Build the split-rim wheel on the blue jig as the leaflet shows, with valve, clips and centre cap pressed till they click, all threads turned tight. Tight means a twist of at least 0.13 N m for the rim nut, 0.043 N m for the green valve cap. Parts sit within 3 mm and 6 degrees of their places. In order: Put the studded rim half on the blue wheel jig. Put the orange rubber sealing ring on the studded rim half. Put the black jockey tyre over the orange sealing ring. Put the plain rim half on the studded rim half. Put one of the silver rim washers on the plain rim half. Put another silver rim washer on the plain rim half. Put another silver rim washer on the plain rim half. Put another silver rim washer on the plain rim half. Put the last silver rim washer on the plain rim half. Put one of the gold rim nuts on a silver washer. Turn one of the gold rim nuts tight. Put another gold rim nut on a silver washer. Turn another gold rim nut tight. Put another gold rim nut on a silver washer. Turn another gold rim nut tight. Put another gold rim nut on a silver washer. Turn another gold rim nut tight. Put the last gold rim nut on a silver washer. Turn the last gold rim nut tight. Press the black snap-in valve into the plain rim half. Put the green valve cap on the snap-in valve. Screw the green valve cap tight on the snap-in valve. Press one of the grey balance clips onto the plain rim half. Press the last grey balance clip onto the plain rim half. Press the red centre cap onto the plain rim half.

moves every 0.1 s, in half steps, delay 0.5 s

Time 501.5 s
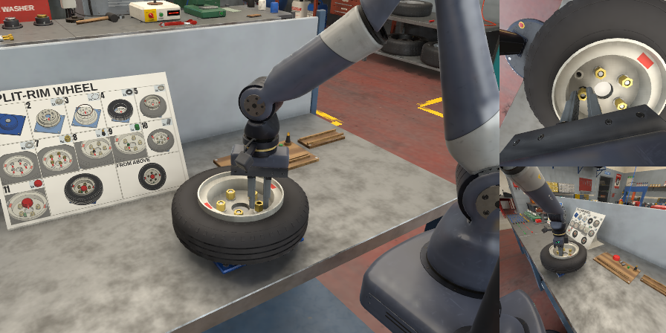C529 R504626437500600500402500518016e560508416

R503500498499620498500
R505500496497620500500
R505500496498620501500
R505500496500618500500
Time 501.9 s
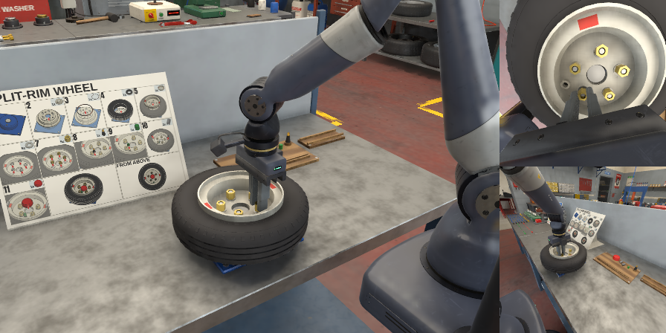C529 R504626437499600501454499589016e561508416

R504500495497618500500
R504500495497620500500
R504500495497618500500
R502500496498620501500
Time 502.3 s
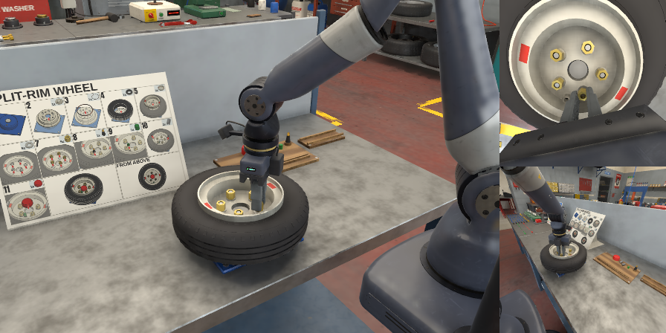C529 R504626438500600501541500591016e560508416

R501500494498620501500
R501500494498620501500
R501500494498618501500
R501500494498620501500
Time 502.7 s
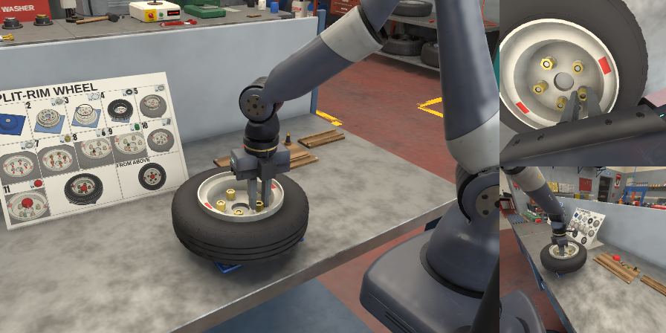C529 R504626438500600501597500525016e560508416

R501500494498620501500
R501500494498618501500
R500500497498612501515
R500498497498570501507
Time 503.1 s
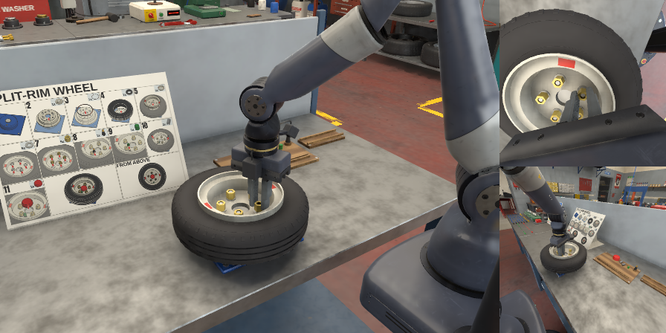C529 R504626438500600500580500440016e560508416

R500498497500526500500
R502498499500504500500
R503500500500490500500
R503500500500450500500
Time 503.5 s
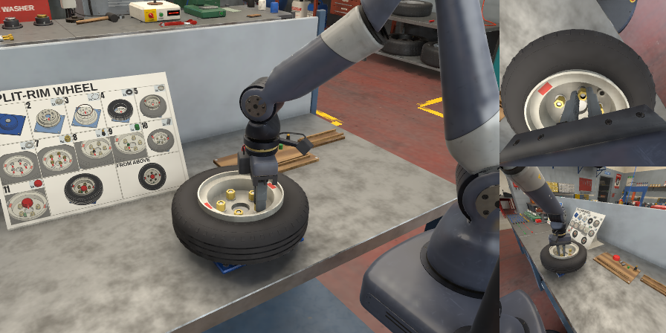C529 R505626438500600500504500400016e560508416

R501500502498406501500
R501498502498384501500
R501498502500380500500
R503498500500380500500
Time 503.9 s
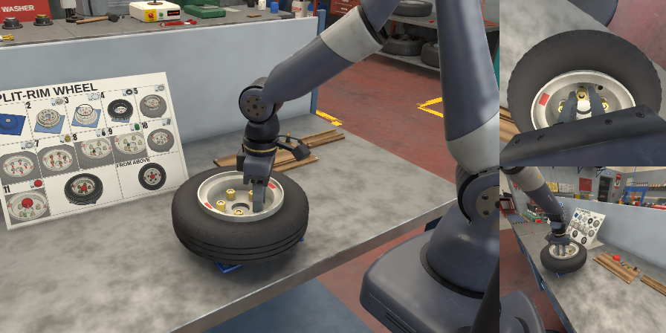C529 R505626437500600500483500401023e560508416

R503500500500380500500
R503498500500380500500
R501498502498380501500
R501500502498382501500
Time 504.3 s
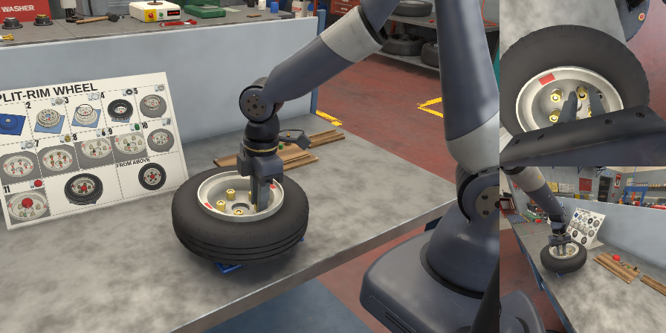C529 R504626438500600500560499420023e560508416

R503500500500382500500
R503500498500382500500
R502498499500382500500
R503498500500380500500
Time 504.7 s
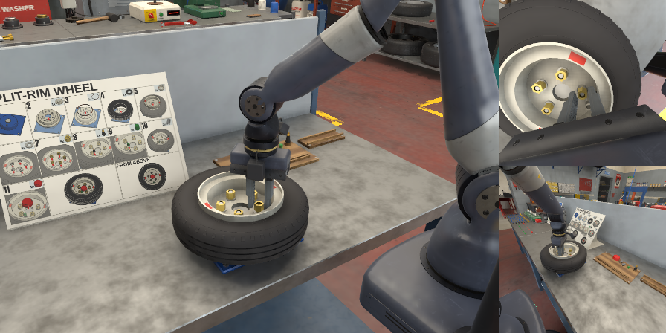C529 R504626438501600500599499486023e560508416

R503498500500382500500
R503500500500382500500
R503500500498382501500
R503500500498380501500
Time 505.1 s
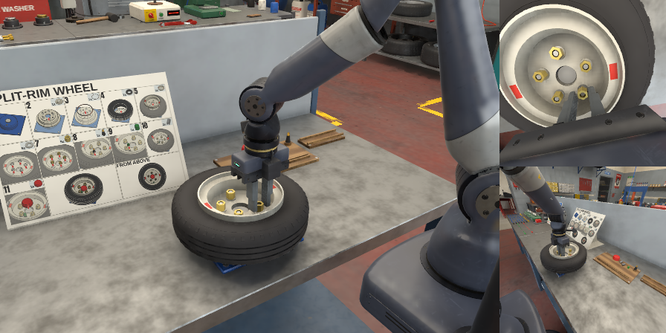C529 R504626437501600500573500569023e560508416

R500500500500380500500
R500500500501380502500
R502498499501380502500
R503496500500380500500
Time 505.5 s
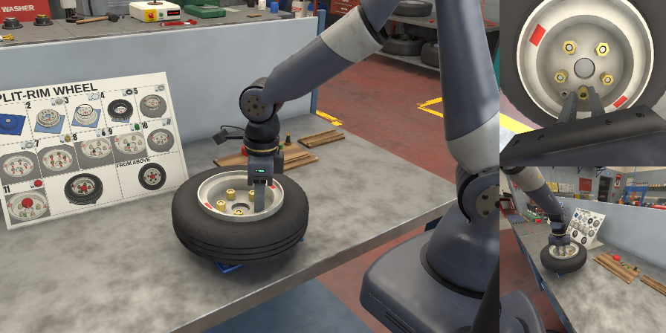C529 R504626437500600500492500600023e560508416

R503498500500382500500
R501498502500380500500
R500498500500388500488
R500500500500432500500
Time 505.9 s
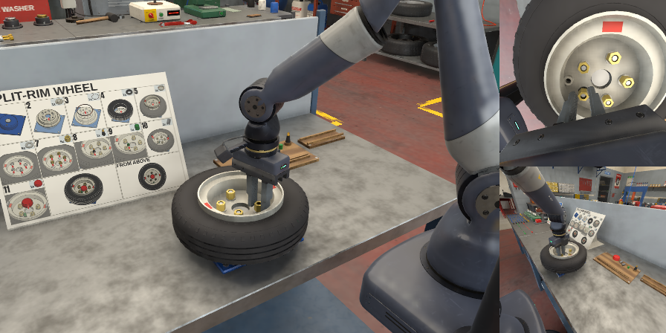C529 R504626437500600500417500555023e560508416

R503500500500476500500
hold
hold
R500500500500502503493
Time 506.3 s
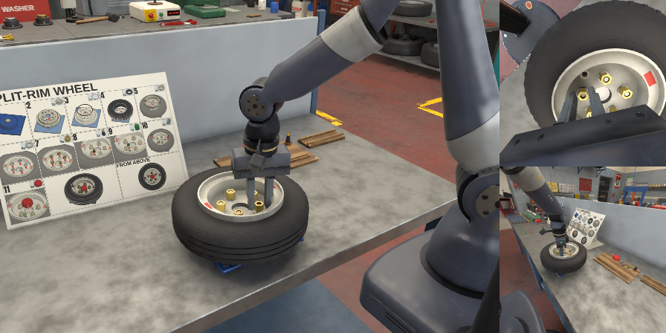C529 R505626437500600500405500470023e560508416

hold
hold
R502500499500550500500
R502500499500600500500
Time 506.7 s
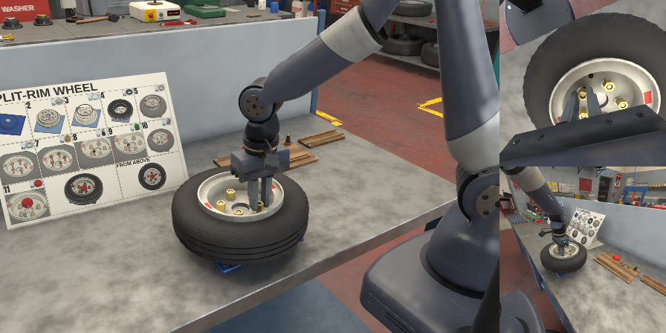C529 R505626437500600500413500451017e560508416

R502500499500616500500
R502500499500618500500
R503500500500620500500
R503500500500620500500
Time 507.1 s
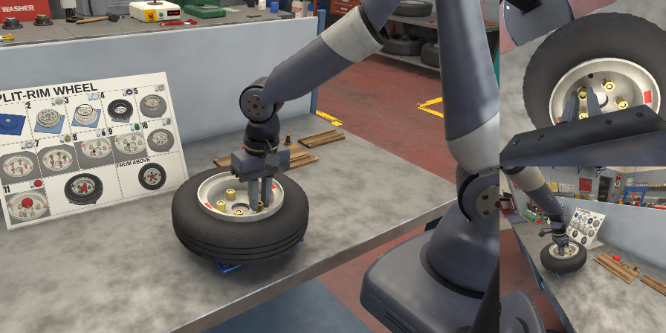C529 R505626437500600500406500465016e560508416

R503500500500620500500
R504500499500620500500
R504498499500618500500
R504498499500620500500
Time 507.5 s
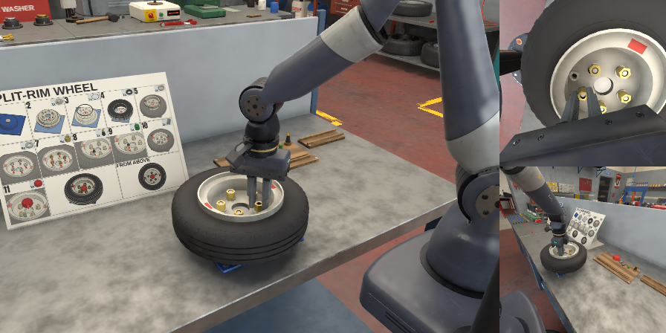C529 R504626437500600500408500540016e560508416

R506498498500620500500
R505498496498620501500
R505498496497618500500
R505498496497620500500
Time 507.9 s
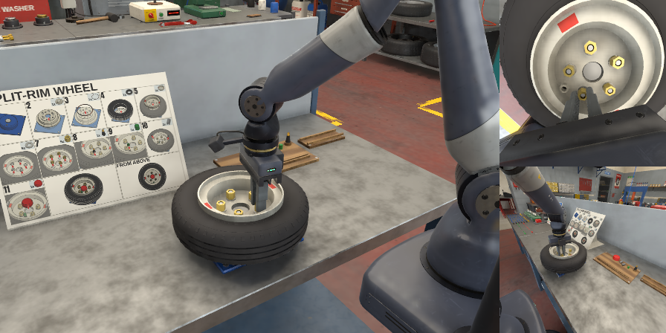C529 R504626437500600501475499597016e560508416

R502498496499620498500
R502498496500620500500
R502500496498618501500
R502500496498618501500
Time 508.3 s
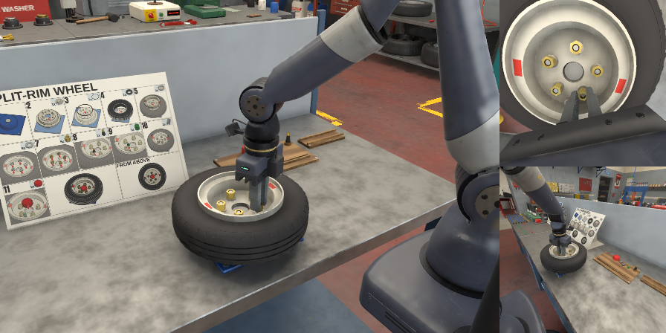C529 R504626438500600501560500580016e560508416

R502500496498618501500
R500500497498618501500
R500500497498620501500
R499500496500620500500
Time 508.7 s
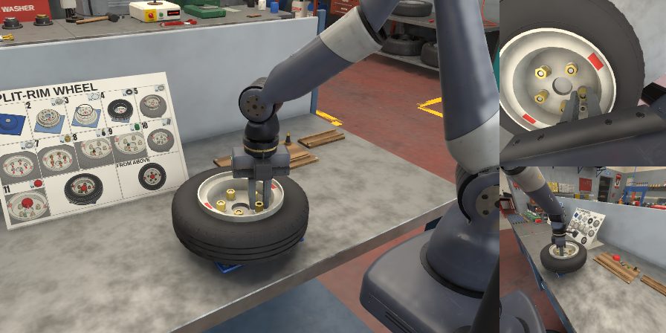C529 R504626438501600501600499502016e560508416

R499500496500620500500
R499500496498612501515
R499500498500570503507
R500498500501524502500
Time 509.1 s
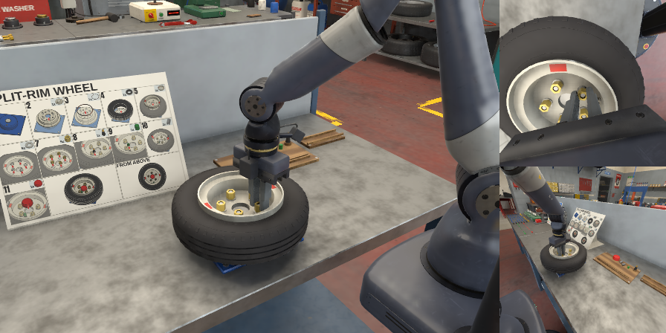C529 R505626438500600500565500424016e560508416

R502498499500504500500
R502498499500490500500
R503498500500448500500
R503498500500406500500
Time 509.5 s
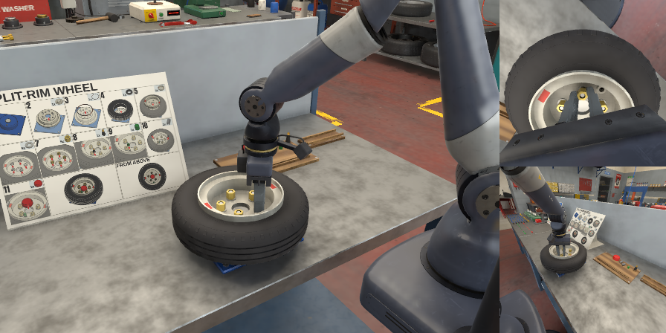C529 R505626437500600499487499401024e560508416

R501498502500386500500
R501498502500382500500
R503500500498380501500
R503500500498380501500
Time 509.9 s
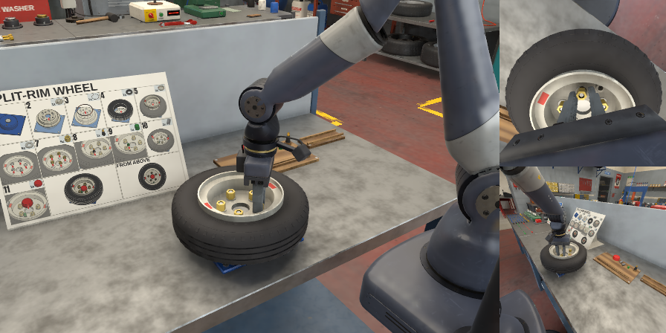C529 R504626437500600500490500400023e560508416

R501498502500380500500
R500498500500382500500
R502500499500380500500
R503500500500380500500
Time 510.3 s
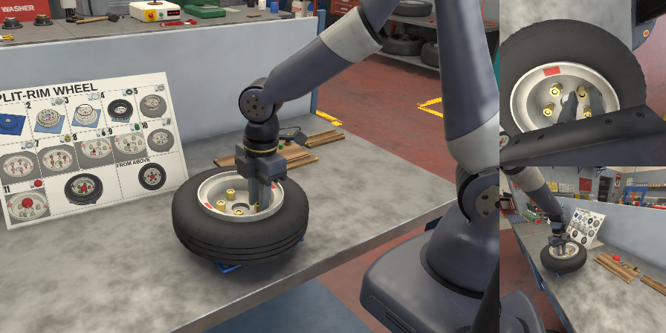C529 R504626438500600500568500427023e560508416

R503500500500382500500
R501498502500382500500
R503498500500382500500
R503498500500382500500
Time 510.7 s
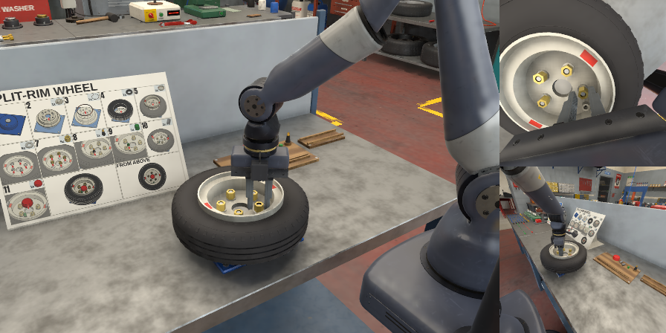C529 R504626437500600500600500508023e560508416

R503498500500380500500
R503500500500380500500
R502500499500380500500
R502500499500380500500
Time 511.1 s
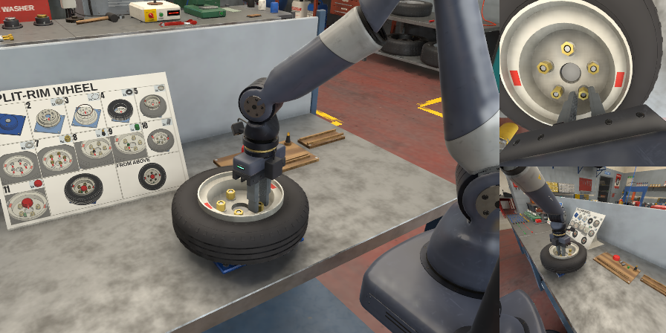C529 R504626437501600500556500583023e560508416

R501500502498382501500
R501500502498382501500
R503498500500382500500
R503498500501380502500
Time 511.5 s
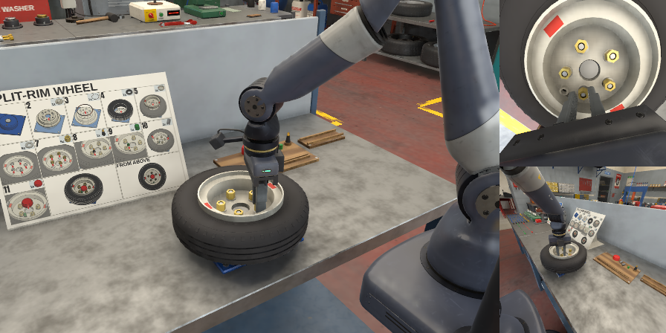C529 R504626437500600500459500591023e560508416

R503498500501382502500
R503498500500390500488
R503500500500430500500
hold
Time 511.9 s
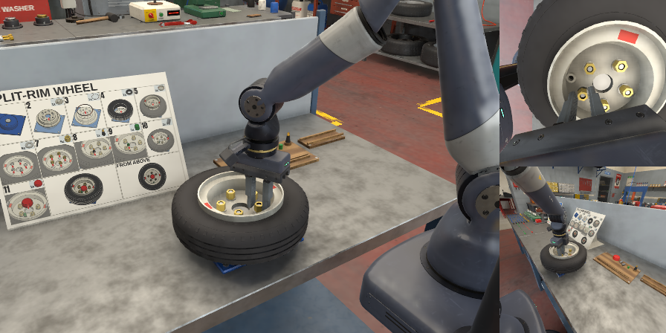C529 R504626437500600500406500535023e560508416

hold
R500500500500500500500
R500500500500500500493
hold
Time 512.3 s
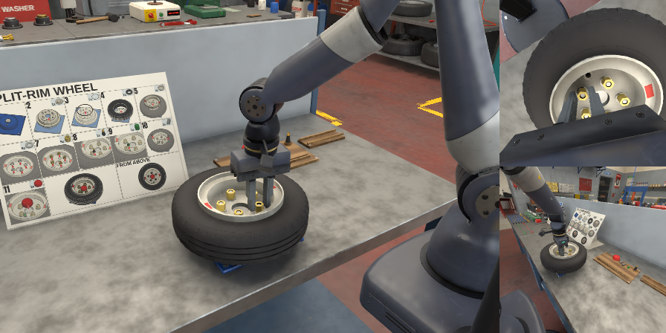C529 R505626437500600500411500455019e560508416

hold
R500500500500550500500
R500500500500600500500
R503500500500618500500
R503498500500620500500
R503498500500618500500
R503498500500620500500
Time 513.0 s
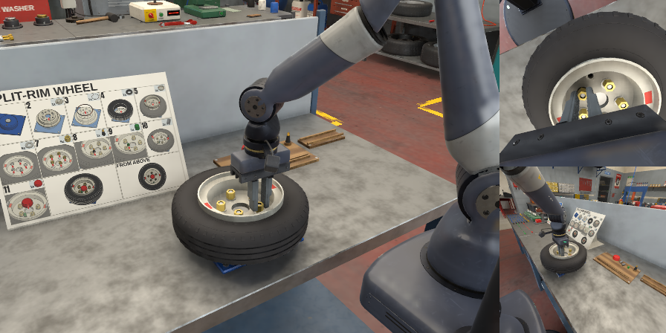C529 R505626437500600500413500451016e560508416

R503498500500620500500
R503498500500620500500
R504500499500618500500
R504500499500620500500
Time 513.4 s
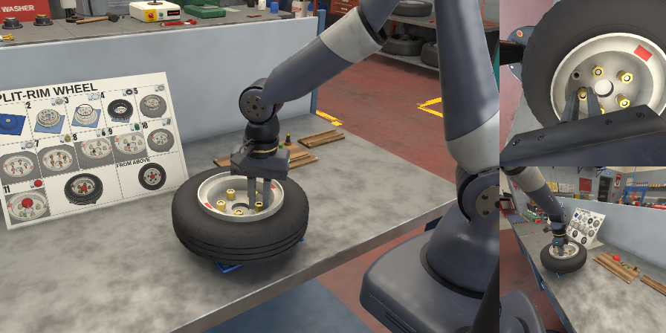C529 R504626437500600500405500530016e560508416

R504500499500618500500
R505498496500618500500
R503498498500618500500
R503498498499620498500
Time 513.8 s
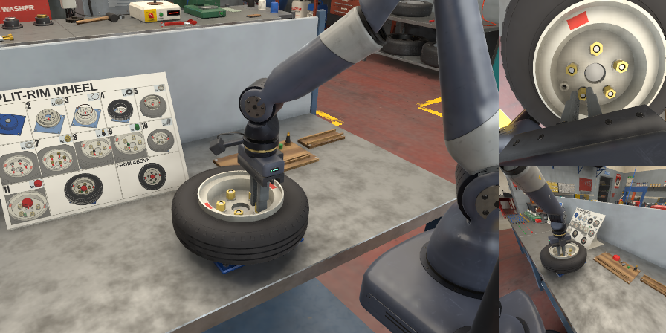C529 R504626437500600500464500593016e560508416

R503498498497618500500
R503498498498620501500
R503498498500620500500
R502498496500620500500
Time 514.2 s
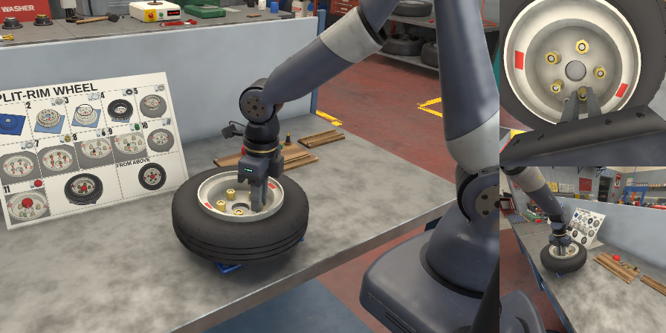C529 R504627438500600501550499586016e560508416

R502498496500620500500
R502498496498620501500
R500498497498620501500
R500498497500620500500
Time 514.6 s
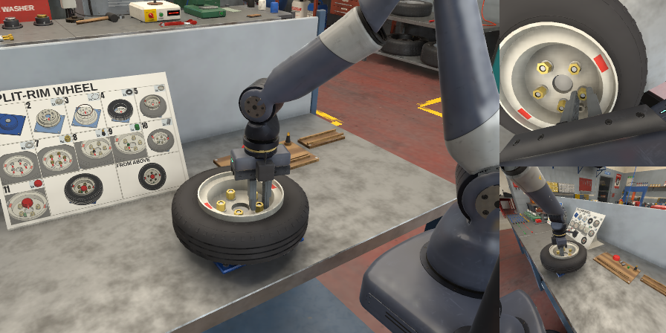C529 R504627438500600500599500514016e560508416

R500500497500618500500
R500500497500612500515
R500498497500570500507
hold
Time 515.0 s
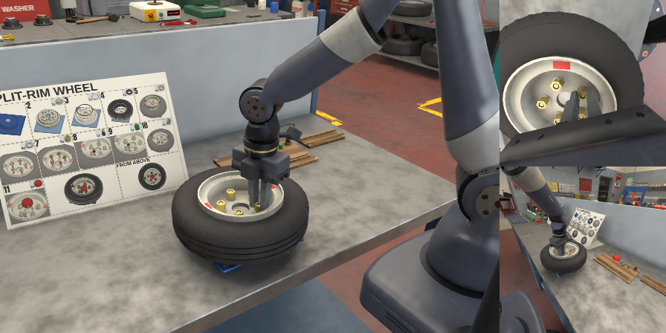C529 R504627438500600500573500431016e560508416

hold
R501500502500492503500
R503500500500450503500
R503500500500406500500
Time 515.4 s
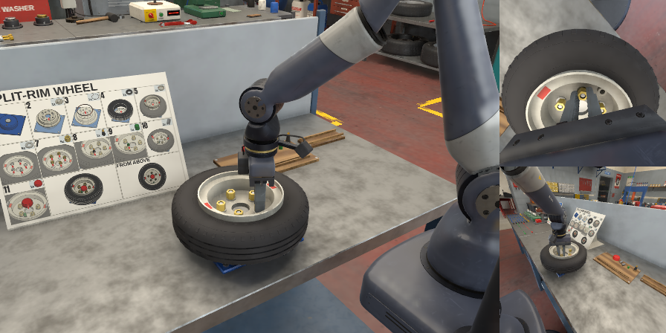C529 R505627438500600500494500400020e560508416

R501498502500386500500
R500498500500382500500
R502498499500382500500
R502498499500380500500
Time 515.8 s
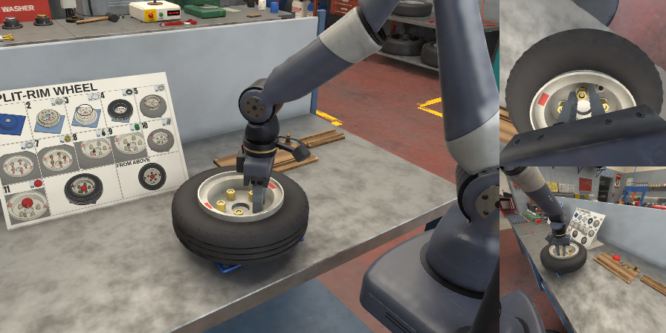C529 R504627437500600500485499401023e560508416

R503498500500380500500
R501498502500380500500
R501500502500380500500
R503500500500380500500
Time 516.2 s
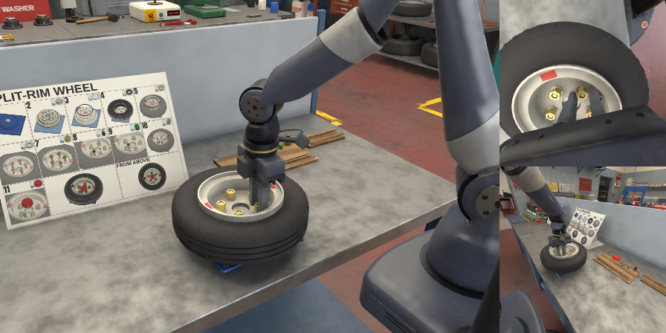C529 R504627438500600499559500420023e560508416

R503498500498380501500
R503498500498380501500
R503500500500380500500
R503500500500382500500
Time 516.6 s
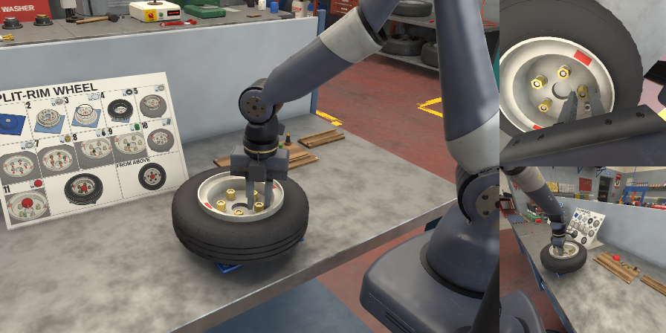C529 R504626437501600500600499497023e560508416

R503500500500380500500
R503500500500382500500
R503498500500380500500
R501498502501382502500
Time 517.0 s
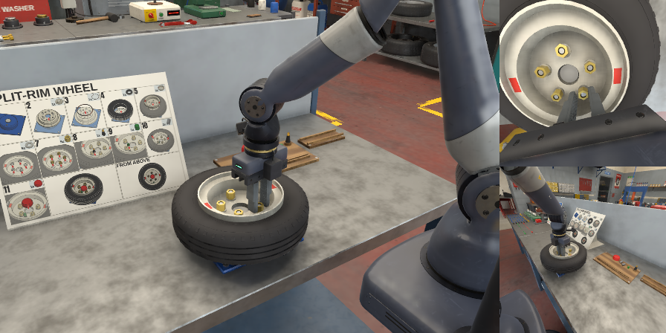C529 R504627437500600500564500577023e560508416

R501498502501382502500
R502500499500382500500
R502498499500380500500
R502498499500380500500
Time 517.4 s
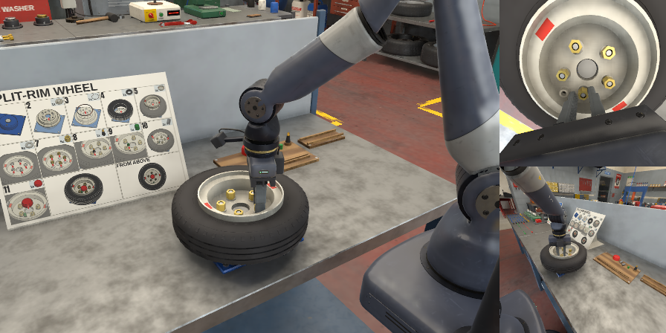C529 R504627437500600500469500595023e560508416

R503498500500380500500
R503500500500390500485
R503500500500430500500
hold
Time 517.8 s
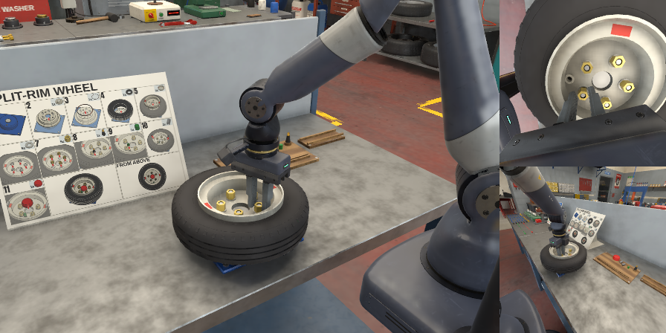C529 R504627437500600500411500546023e560508416

hold
hold
hold
R501498502500548500500
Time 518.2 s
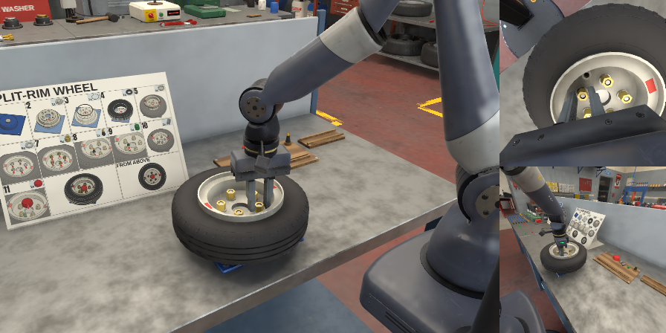C529 R505627437500600500408500461019e560508416

R501500502500596500500
R501500502500612500500
R501500502500612500500
R503498500500614500500
R503498500500614500500
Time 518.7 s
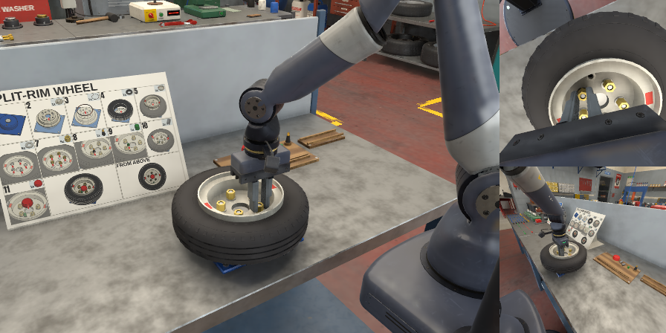C529 R505627437500600500411500455016e560508416

R503498500500614500500
R503498500500614500500
R506498501500614500500
R506498501500616500500
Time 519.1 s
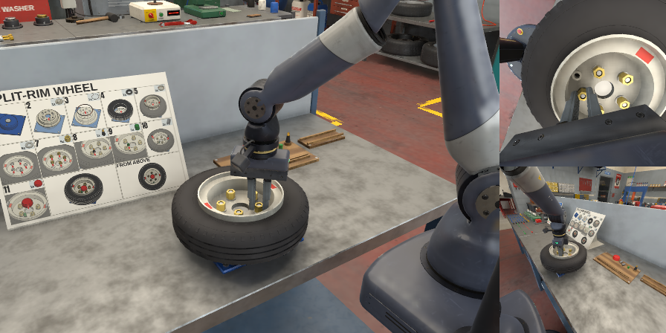C529 R504627437500600500404500527016e560508416

R504498499500614500500
R504498499500614500500
R504498499499614498500
R504498499499614498500
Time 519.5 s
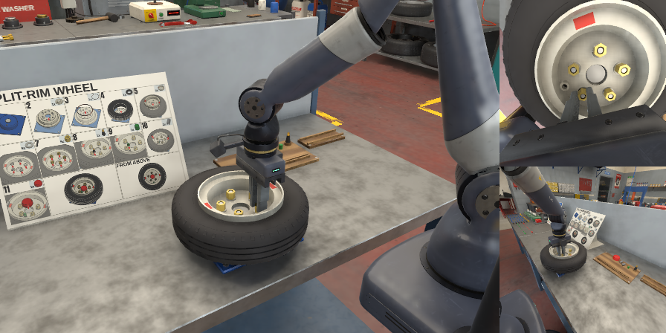C529 R504627437500600500467500595016e560508416

R503498498500616500500
R503498498500616500500
R502498496500616500500
R502500496500614500500
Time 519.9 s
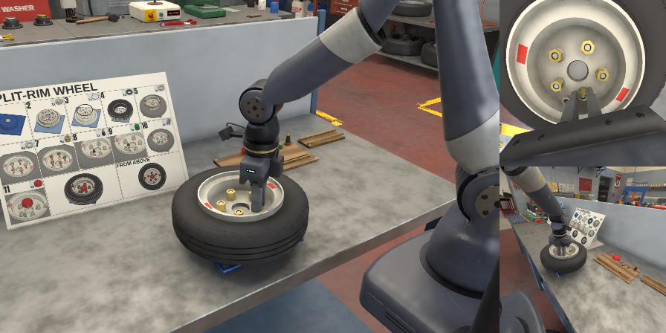C529 R504627438500600500541500591016e560508416

R502498496498614501500
R502498496498606501500
R502498496498568501500
R502498499500526500500
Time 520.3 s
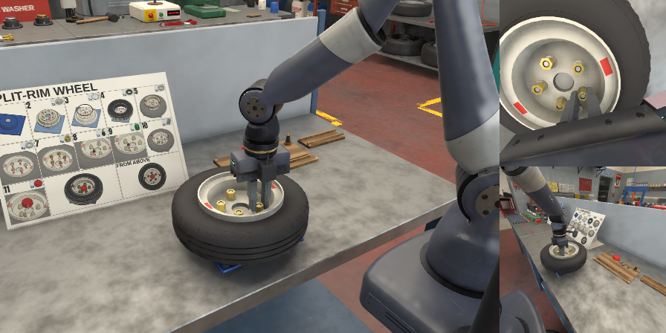C529 R504627438500600500596500527016e560508416

hold
hold
R504498499500502500514
R504498499500502500506
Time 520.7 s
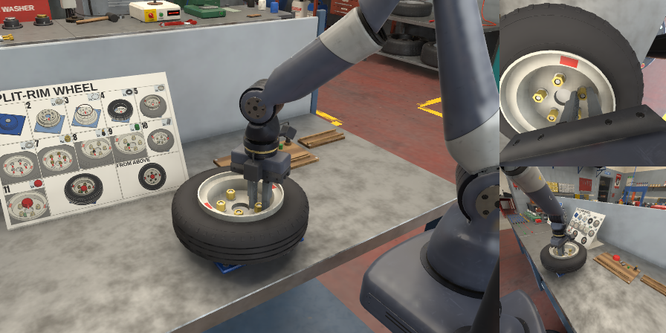C529 R504627438500600500586500448018e560508416

R502498499500500500500
hold
hold
hold
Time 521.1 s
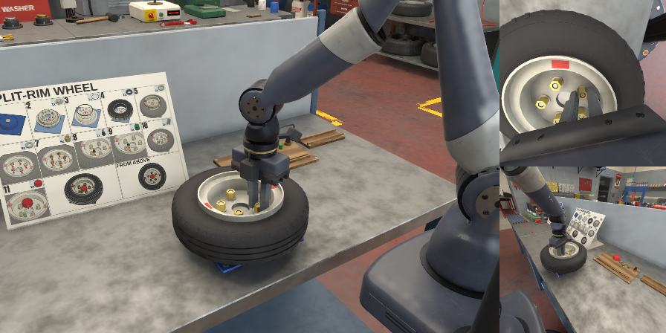C529 R504627438500600500579500439018e560508416

R503474500
R504452505500498500500
R509452528500490500500
R515464556500482500500
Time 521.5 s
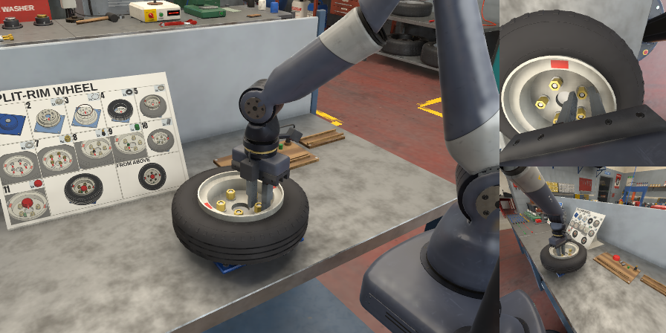C529 R504627437500600500579500439024e560508416

R517478582500476500500
R521490597500470500500
R524498605500468500500
R525498606500466500503
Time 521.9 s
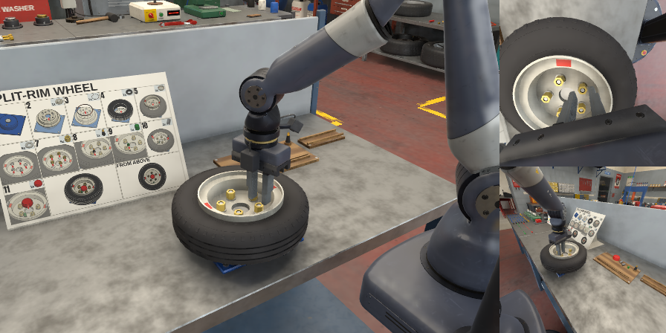C529 R504620438500600500580500440024e563506415

R524498605500466500500
R521498604502468499495
R517498602503468500500
R516500601501468502500
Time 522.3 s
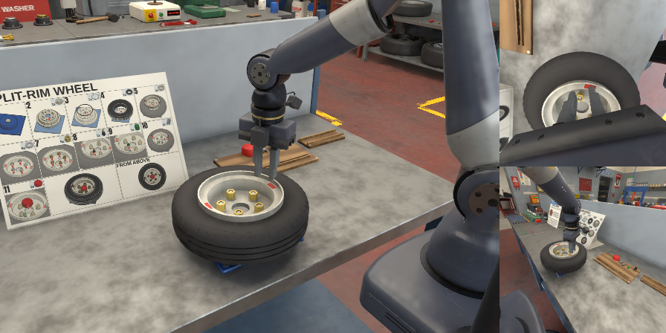C529 R508617457500600499590500457024e566506420

R518500597500468500500
R521500597502468499500
R523498593502470499500
R523498593501470502500
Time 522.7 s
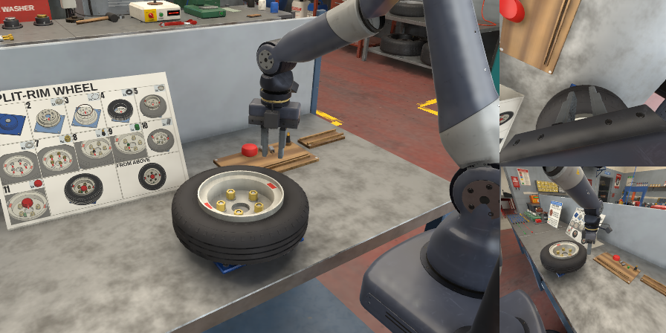C529 R513616480500600499598499480023e565510431

R523504593501470502503
R523510590500472500500
R522508586502474499500
R520506583503474500495
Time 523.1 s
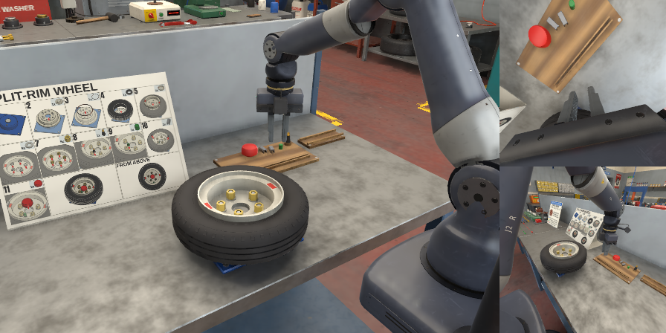C529 R517616504501600499600499507022e564517446

R517508582501474502500
R517514580500474500500
R517520575502476499500
R515524566503478500500
